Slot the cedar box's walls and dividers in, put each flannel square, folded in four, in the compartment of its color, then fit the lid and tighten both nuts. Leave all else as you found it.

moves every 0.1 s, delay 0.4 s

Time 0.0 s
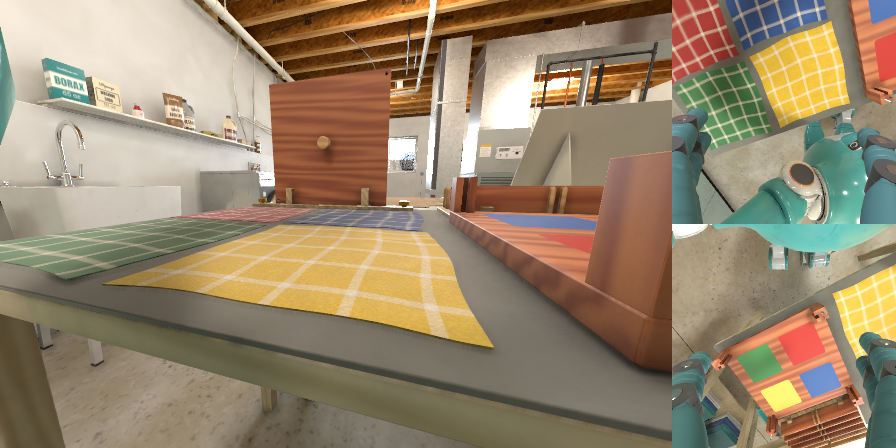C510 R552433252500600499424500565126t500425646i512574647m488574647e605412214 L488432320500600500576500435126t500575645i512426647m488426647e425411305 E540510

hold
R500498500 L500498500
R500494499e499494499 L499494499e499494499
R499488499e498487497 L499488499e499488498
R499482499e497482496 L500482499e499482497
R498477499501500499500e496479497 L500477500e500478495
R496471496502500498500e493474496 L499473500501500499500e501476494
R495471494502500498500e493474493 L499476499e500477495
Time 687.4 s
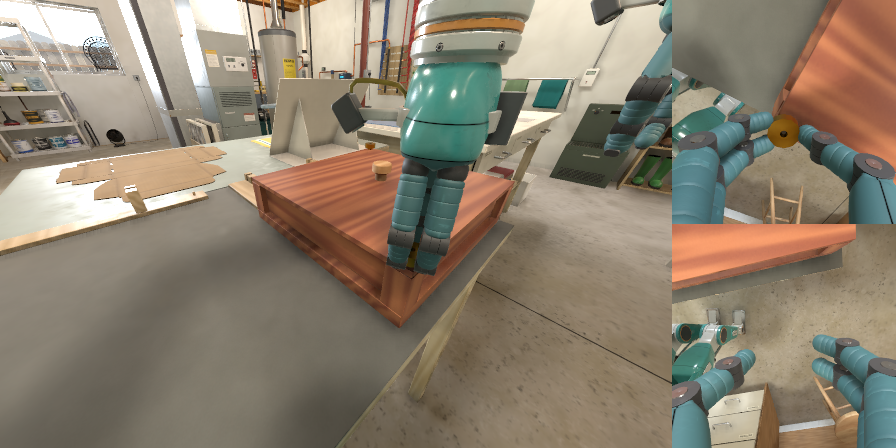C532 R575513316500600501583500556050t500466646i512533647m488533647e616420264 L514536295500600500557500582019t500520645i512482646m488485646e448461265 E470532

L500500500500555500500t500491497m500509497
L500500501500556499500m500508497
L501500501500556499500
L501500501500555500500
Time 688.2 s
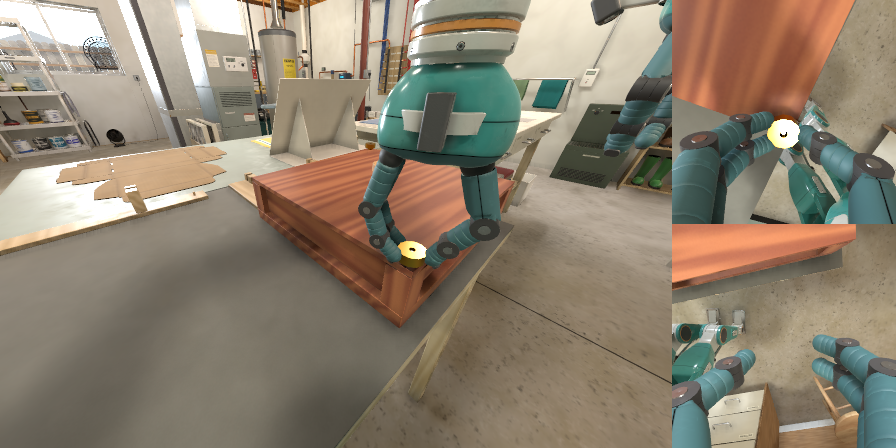C532 R575513316500600501583500556050t500466646i512533647m488533647e616420265 L514536295500600500576500435019t500520645i512483646m488485646e447464265 E470532

L501499500500555499500
L501499500500556499500
L501499500500549500500
L501499500500536500500
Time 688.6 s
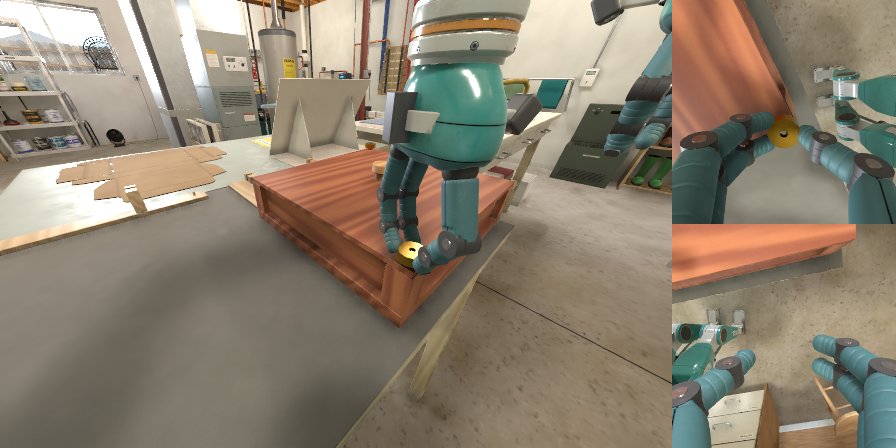C532 R575513316500600501583500556050t500466646i512533647m488533647e616420265 L514536295500600500504500400019t500520645i512483646m488485646e447465265 E470532

L501499500500522500500
L501499500500510500500
hold
hold
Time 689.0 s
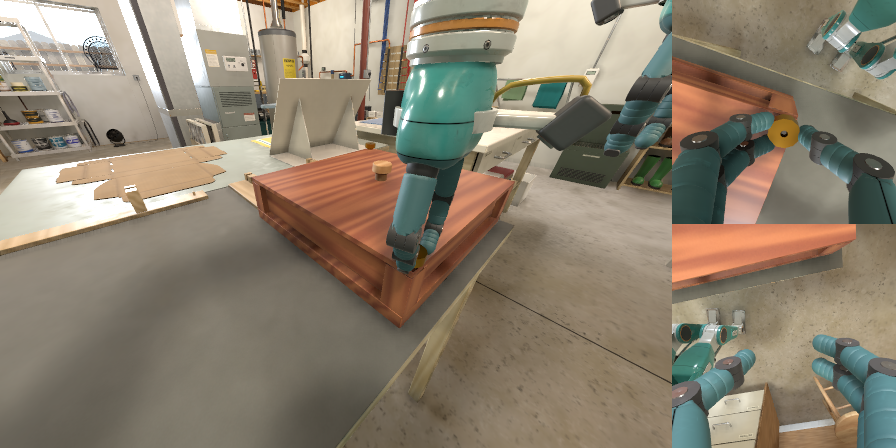C532 R575513316500600501583500556050t500466646i512533647m488533647e616420264 L514536295500600500438500422019t500520645i512484646m488485646e447466265 E470532

Lt500493497i500505498m500505498
Lt500498499i500501499m500502499
Lt500501500i500499500m500499500
Lt500502500i500498500m500497500
Lt500503500i500496500m500496500
Lt500504500i500494500m500495500
Lt500506500i500492500m500491500
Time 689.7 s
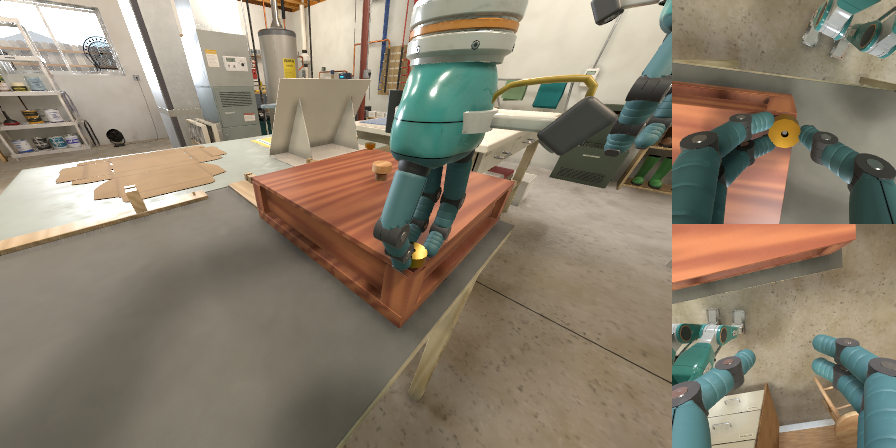C532 R575513316500600501583500556050t500466646i512533647m488533647e616420264 L514536295500600500431500428021t500522645i512483646m488485646e447466265 E470532

Lt500503500
hold
hold
hold
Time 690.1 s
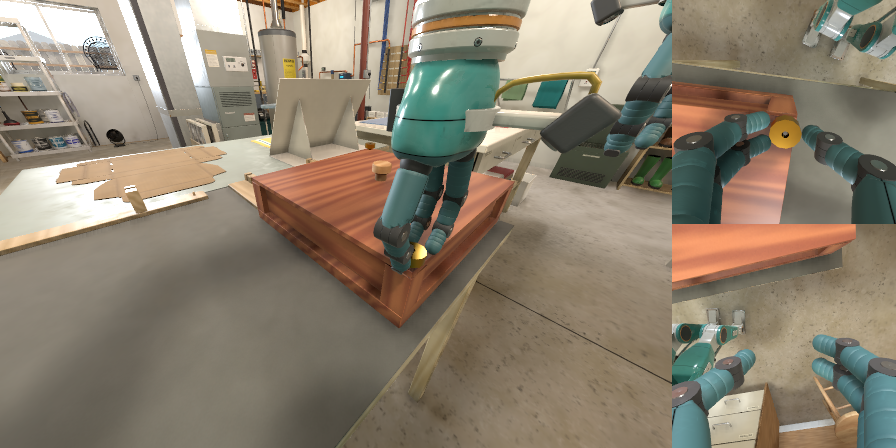C532 R575513316500600501583500556050t500466646i512533647m488533647e616420265 L515535295500600500431500428032t500527645i512477646m488479647e447466265 E470532

L500501500
L500501500500497500500
L500500500500487500500
L500500500500475500500
L500500500500460500500
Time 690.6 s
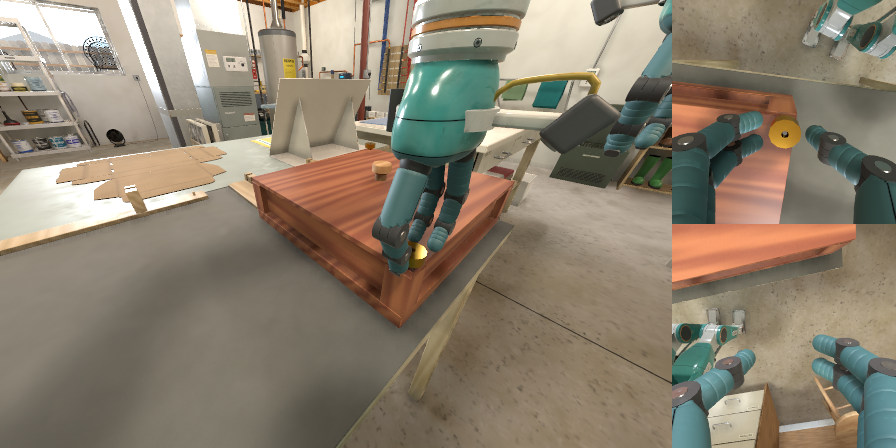C532 R575513316500600501583500556050t500466646i512533647m488533647e616420265 L515535295500600500431500428037t500528645i512474646m488474647e447466265 E470532

L500499499500450500500
L500499500500446500500
L500500500500445500500
L500501500500445500500
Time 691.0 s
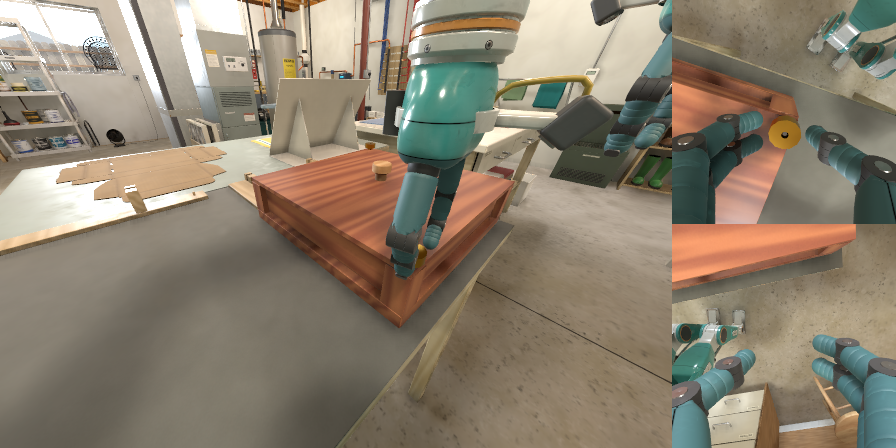C532 R575513316500600501583500556050t500466646i512533647m488533647e616420264 L515536295500600500463500407037t500528645i512474646m488474647e447465265 E470532

L500500500500445500500
L500500500500445500500
L500500500500445500500
L500500500500445500500
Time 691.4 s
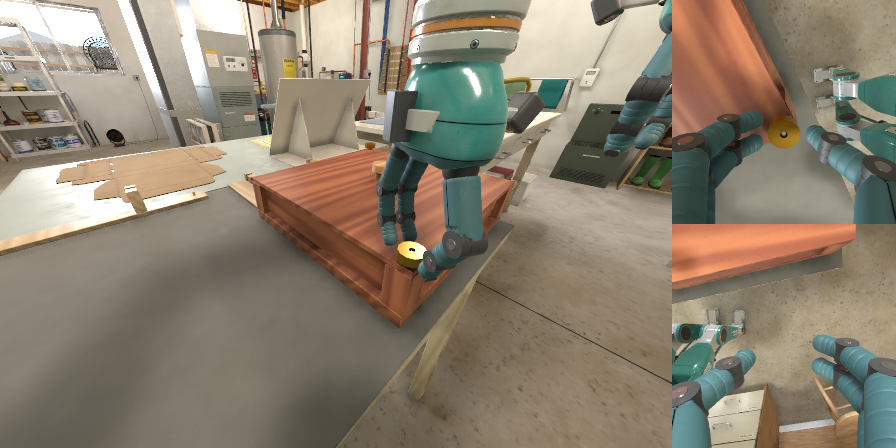C532 R575513316500600501583500556050t500466646i512533647m488533647e616420264 L515536295500600500543500410037t500528645i512474646m488474647e447464265 E470532

L500500500500445500500
L500500500500444500500
L501500500500444500500
L501500500500445500500
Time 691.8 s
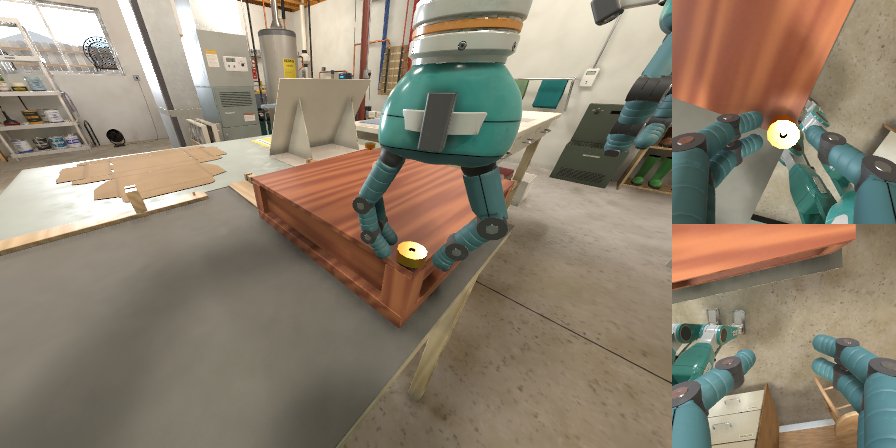C532 R575513316500600501583500556050t500466646i512533647m488533647e616420264 L514536296500600500596500471037t500528645i512474646m488474647e447463265 E470532

L500500500500445500500
L499500500500445500500
L499500500500444500500
L500500500500445500500
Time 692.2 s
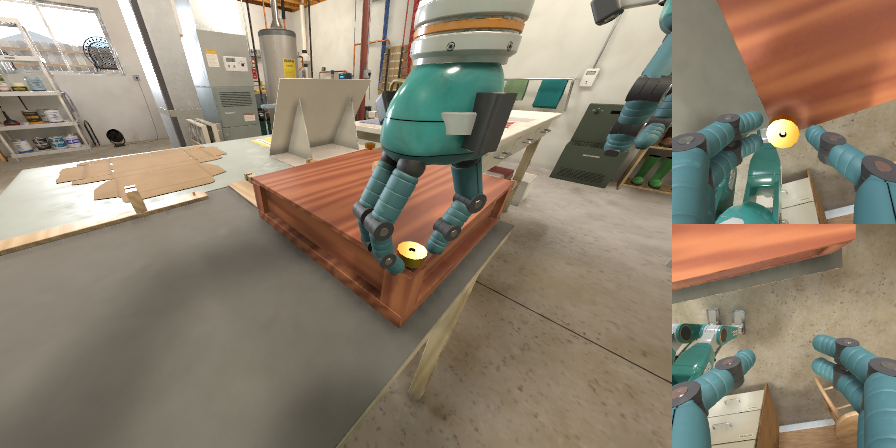C532 R575513316500600501583500556050t500466646i512533647m488533647e616420264 L514536295500600500585500552037t500528645i512474646m488474647e448462265 E470532

L500500500500447500500
L500500500500458500500
L500499500500471500500
L500499500500484500500
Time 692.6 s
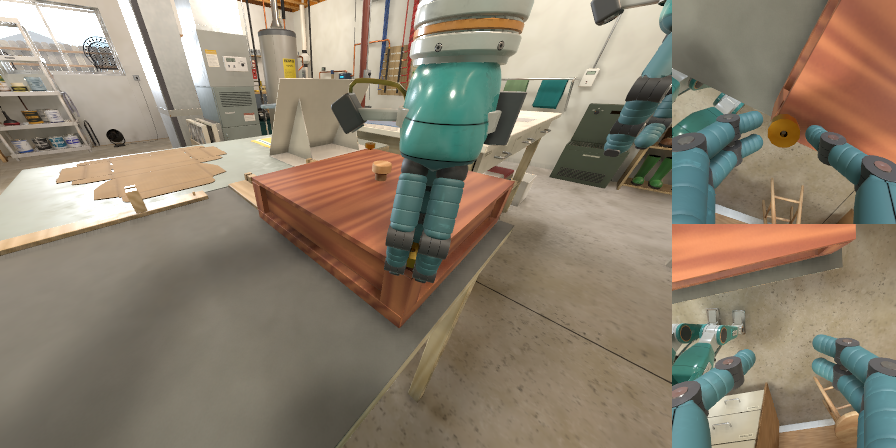C532 R575513316500600501583500556050t500466646i512533647m488533647e616420264 L514536295500600501518500598037t500528645i512474646m488474647e448461265 E470532

L500500500
hold
hold
Lt500495500i500504500m500505500
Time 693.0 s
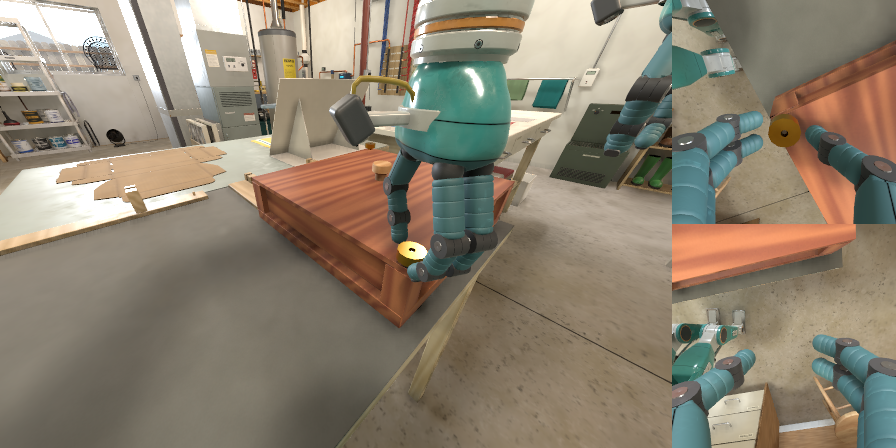C532 R575513316500600501583500556050t500466646i512533647m488533647e616420264 L514535295500600500472499596037t500528645i512474646m488474647e449459264 E470532

hold
Lt500495500i500504500m500505500
Lt500495500i500504500m500505500
Lt500495500i500504500m500505500
Lt500501500i500504500m500505500
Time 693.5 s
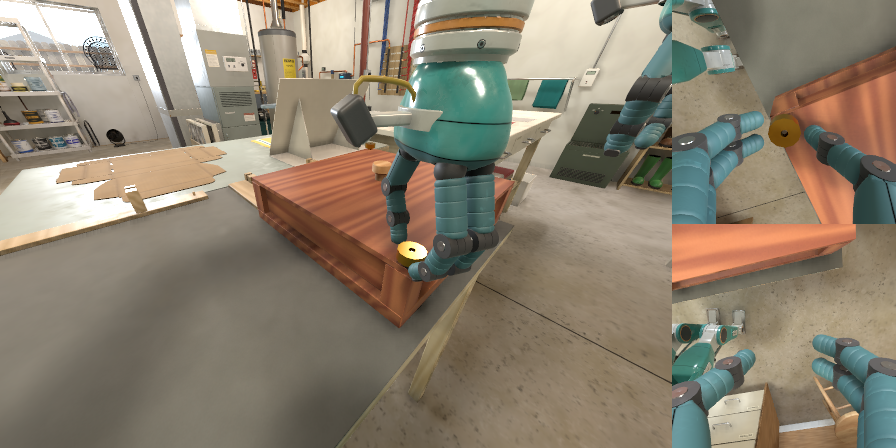C532 R575513316500600501583500556050t500466646i512533647m488533647e616420264 L514536295500600500471500596031t500524645i512476646m488477647e449459264 E470532

Li500504500m500505500
Li500504500m500505500
Li500504500m500502500
L500500501t500499500i500501500m500499500
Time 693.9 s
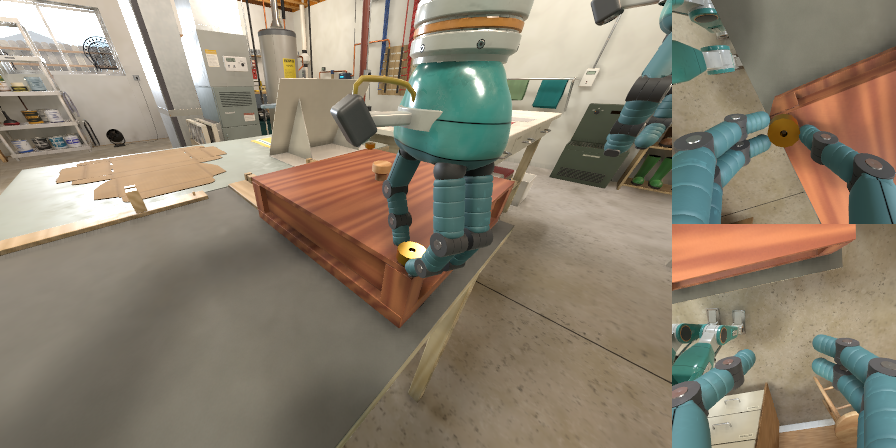C532 R575513316500600501583500556050t500466646i512533647m488533647e616420264 L514536295500600500471499596023t500522646i512481646m488482647e449459264 E470532

Lt500495499i500501500m500503499
Lt500492498i500504499m500506498
Lt500495498i500504498m500505498
L500500500500503500500t500494498i500505498m500506498
L500500500500513500500t500494498i500506498m500507498
L500500500500525500500m500506498
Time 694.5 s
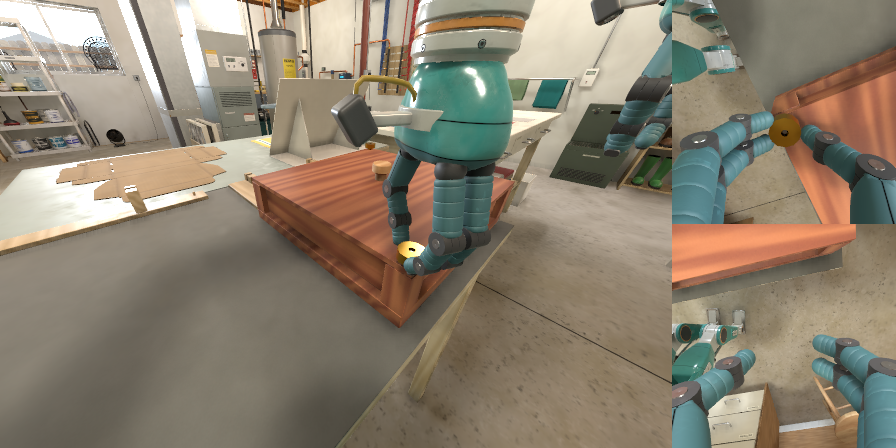C532 R575513316500600501583500556050t500466646i512533647m488533647e616420265 L514535295500600500471500596021t500522646i512483647m488484647e449460265 E470532

L500500500500539500500
L500500500500550500500
L500500501500555500500
L500500501500556500500
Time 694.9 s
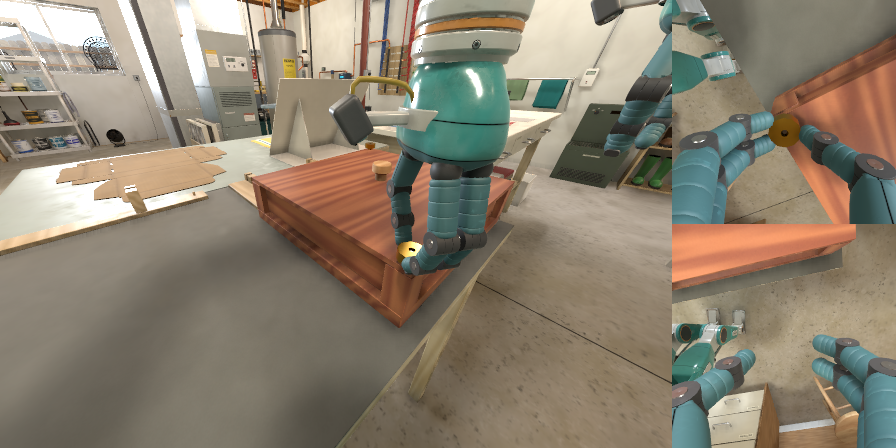C532 R575513316500600501583500556050t500466646i512533647m488533647e616420265 L514536295500600500491500600020t500521645i512483646m488485647e449460265 E470532

L500500501500555500500
L500500501500555500500t500492497i500508497m500507497
L500500501500556500500t500491497m500508497
L501500501500555499500i500509497
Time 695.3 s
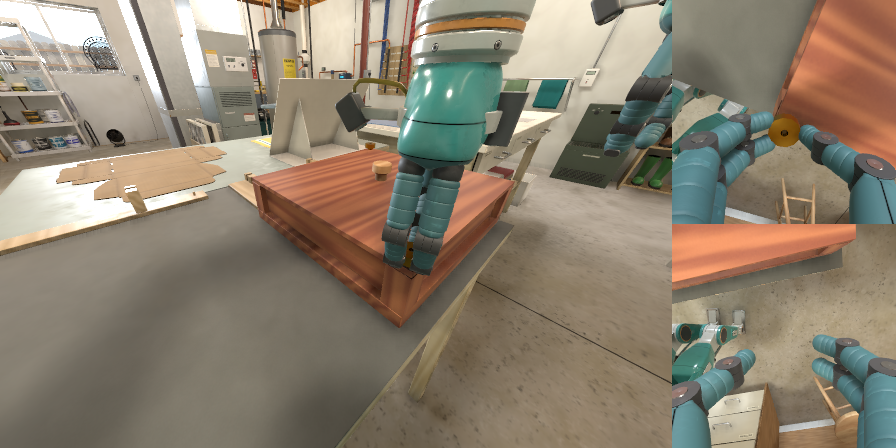C532 R575513316500600501583500556050t500466646i512533647m488533647e616420265 L514536295500600500565500576020t500521645i512483646m488485647e448462265 E470532

L501499501500555499500
L501499501500556499500
L501500501500555500500
L502499501501555500500
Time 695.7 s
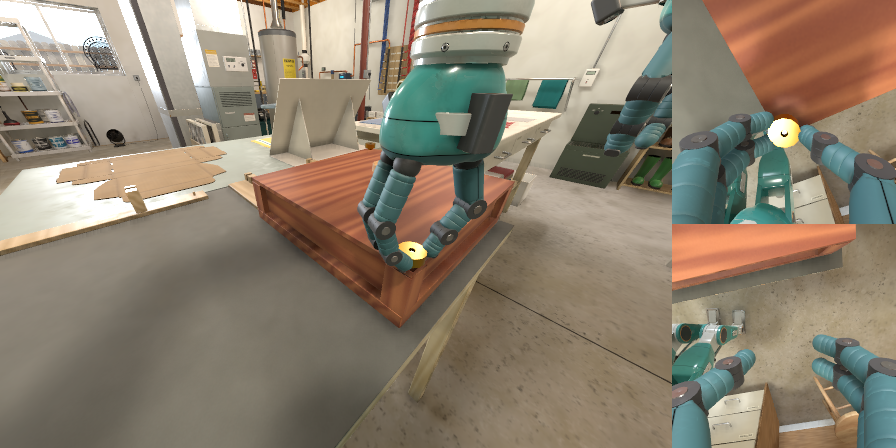C532 R575513316500600501583500556050t500466646i512533647m488533647e616420265 L514536295500600500600500504019t500521645i512483646m488485646e448463265 E470532

L502499501500556499500
L502499501500556499500
L502499500500555500500
L502499500500555500500
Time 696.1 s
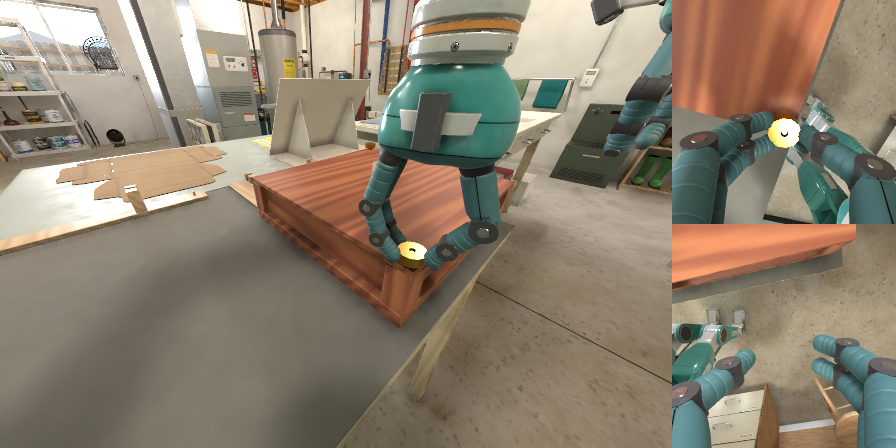C532 R575513316500600501583500556050t500466646i512533647m488533647e616420264 L514536295500600500570500428019t500521645i512483646m488485646e447464265 E470532

L502499499500556499500
L502499499500553499500
L502499499500543500500
L502499499500530500500
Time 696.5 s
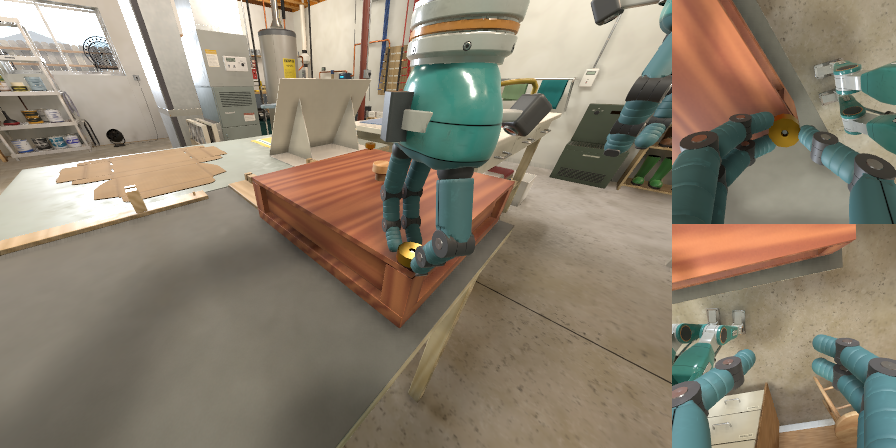C532 R575513316500600501583500556050t500466646i512533647m488533647e616420264 L514536295500600500493500400019t500521645i512483646m488486646e447465265 E470532

L502499499499516500500
hold
hold
hold
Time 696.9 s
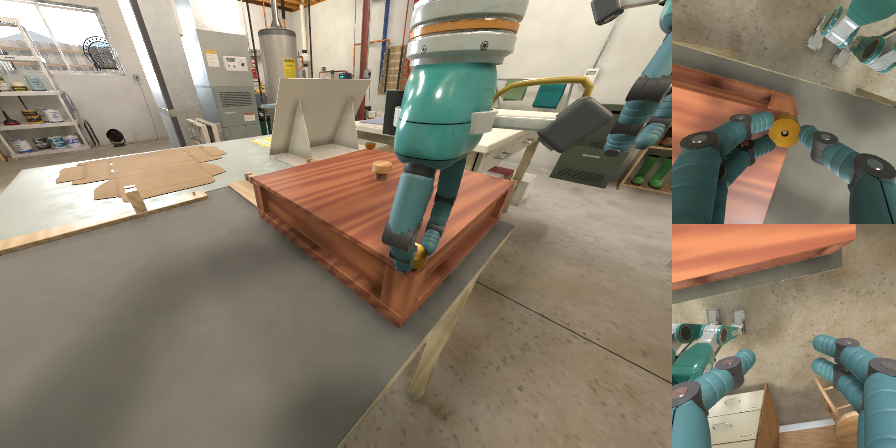C532 R575513316500600501583500556050t500466646i512533647m488533647e616420264 L514536295500600500435500424019t500521645i512483646m488486646e447466265 E470532

Lt500496499i500504499m500503499
Lt500501500i500499500m500499500
Lt500502500i500498500m500498500
Lt500502500i500497500m500497500
Lt500503500i500496500m500496500
Lt500506500i500493500m500490500
Lt500505500i500494500
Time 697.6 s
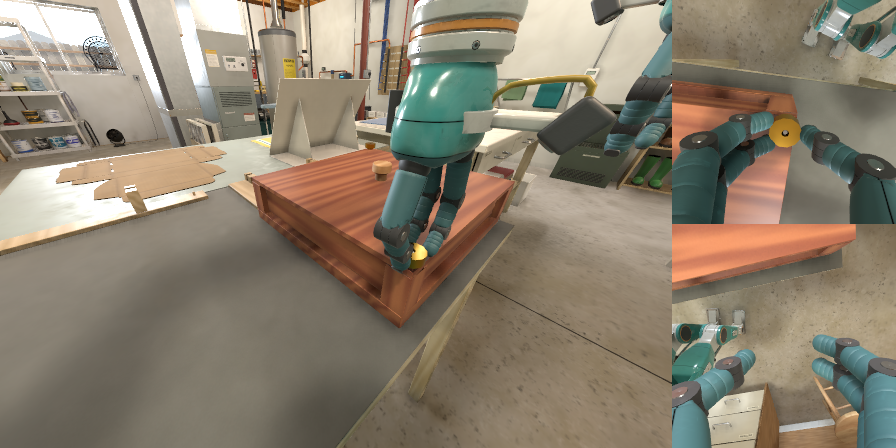C532 R575513316500600501583500556050t500466646i512533647m488533647e616420264 L515536295500600499431499427023t500523646i512482646m488484647e447466265 E470532

Lt500501500i500495500
hold
hold
hold
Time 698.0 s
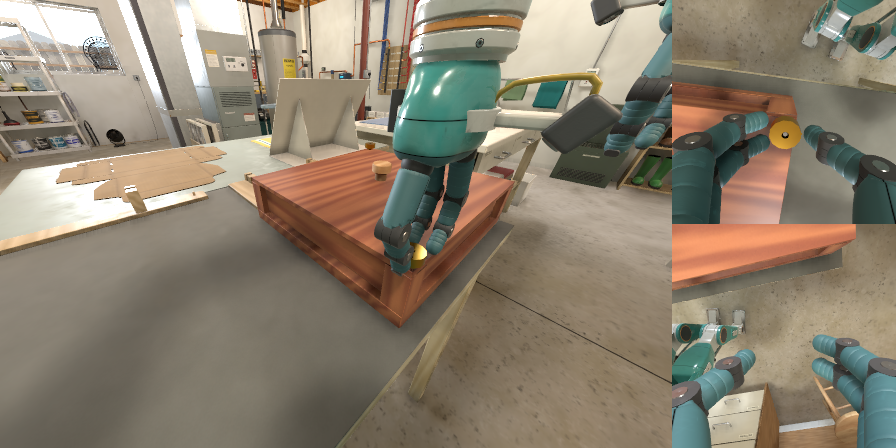C532 R575513316500600501583500556050t500466646i512533647m488533647e616420265 L515535295500600499431499427035t500529646i512476646m488476647e447466265 E470532

L499501500
L499501500500493500500
L500500500500482500500
L500500500500467500500
L500500500500454500500
L500500500500447500500
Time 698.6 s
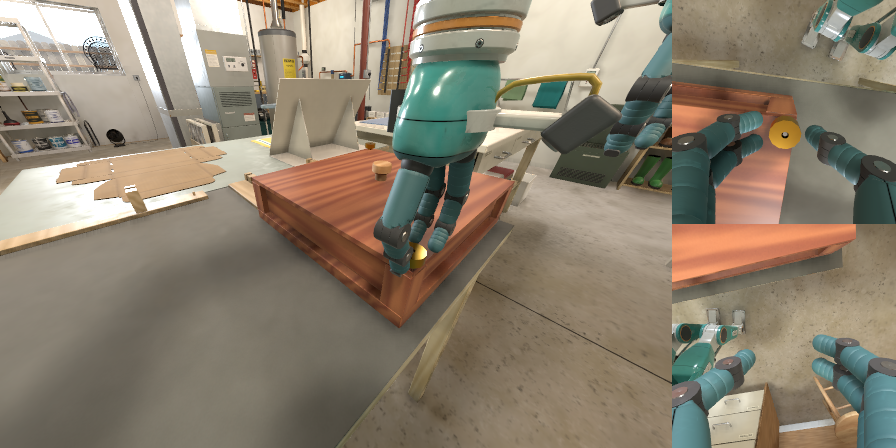C532 R575513316500600501583500556050t500466646i512533647m488533647e616420265 L515536295500600499432499426037t500528646i512474647m488474647e447466265 E470532

L500500500500445500500
L500500500500445500500
L500500500500445500500
L500500500500445500500
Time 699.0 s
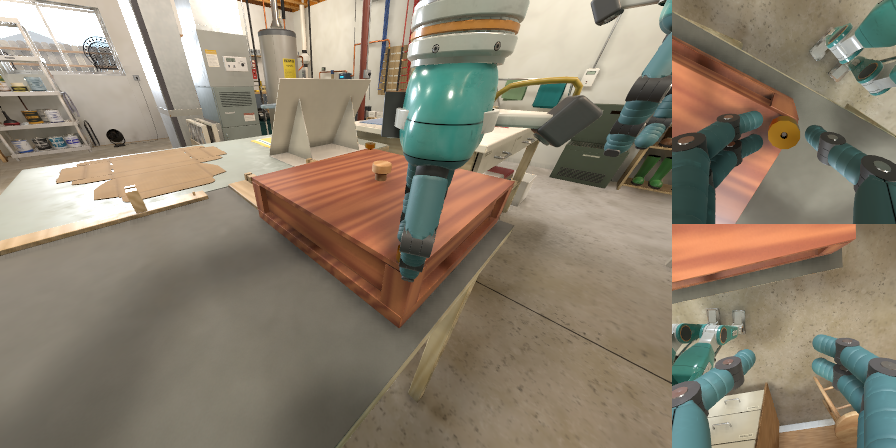C532 R575513316500600501583500556050t500466646i512533647m488533647e616420264 L515536295500600499482499402037t500528646i512474647m488473647e447465265 E470532

L500500500500445500500
L501500500500445500500
L501500500500444500500
L500500500500445500500
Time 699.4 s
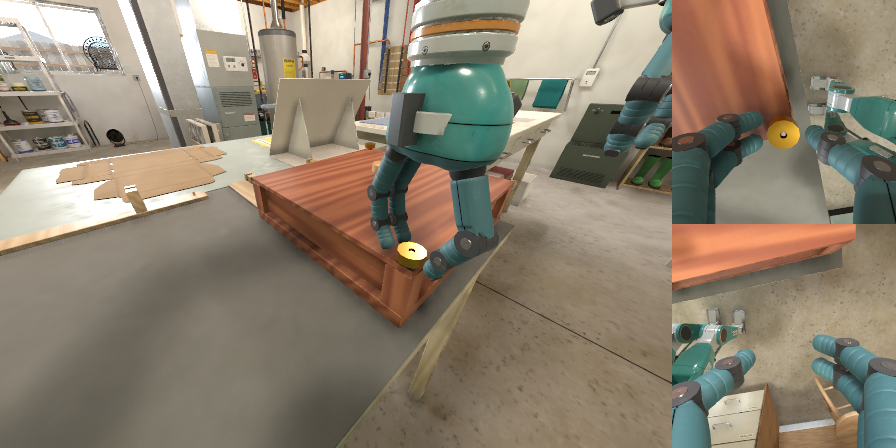C532 R575513316500600501583500556050t500466646i512533647m488533647e616420264 L514536295501600500561499420037t500528646i512474647m488473647e447465265 E470532

L500500500500445500500
L500500500500444500500
L500500499500445500500
L500500500500445500500
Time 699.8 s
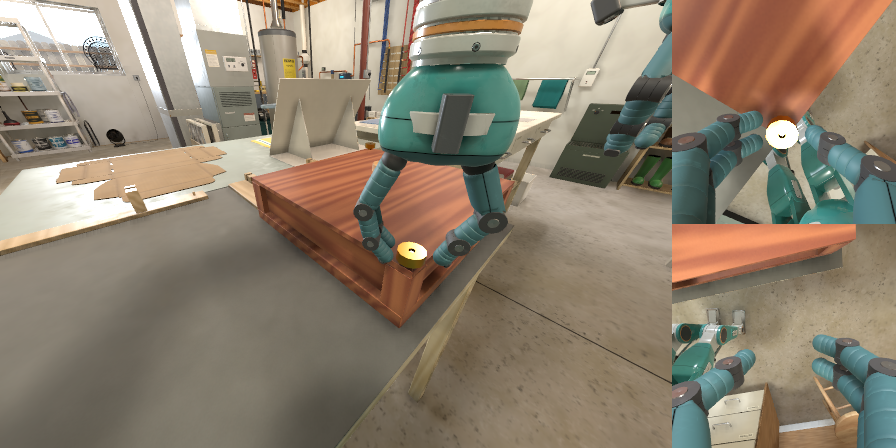C532 R575513316500600501583500556050t500466646i512533647m488533647e616420264 L515536296501600500600499492037t500528646i512474647m488473647e447463265 E470532

L499500500500444500500e503493500
L499500500500445500500
L500500500500446500500
L501500500499452500500
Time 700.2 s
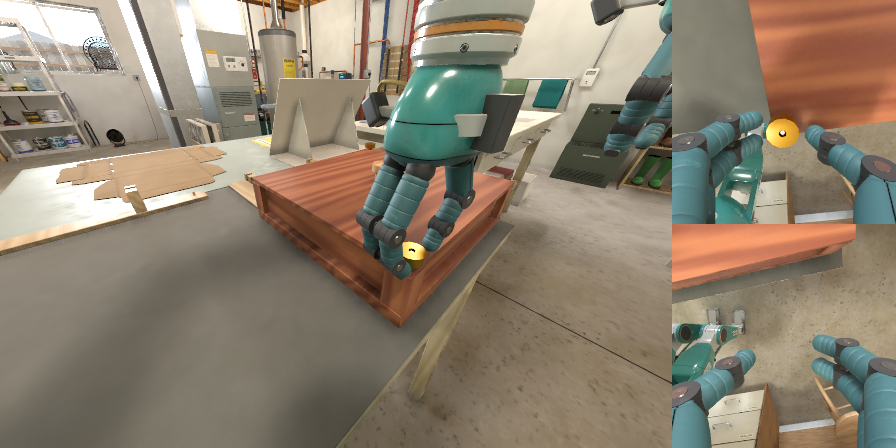C532 R575513316500600501583500556050t500466646i512533647m488533647e616420264 L514536295500600501573499569037t500528646i512474647m488473647e448462265 E470532

L500500500499463500500
L499500500500478500500
L500500500500491500500
L500500500
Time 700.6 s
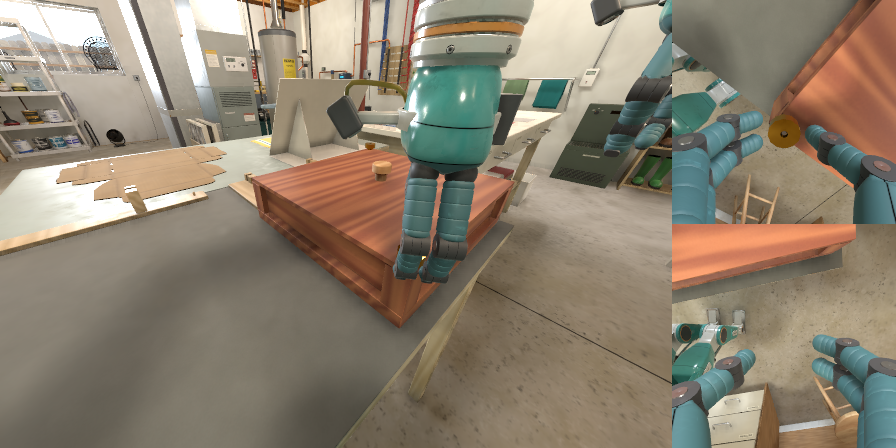C532 R575513316500600501583500556050t500466646i512533647m488533647e616420265 L514536295500600501499499600037t500528646i512474647m488473647e449460264 E470532

hold
Lt500499500i500501500m500501500
Lt500495500i500505500m500505500
Lt500495500
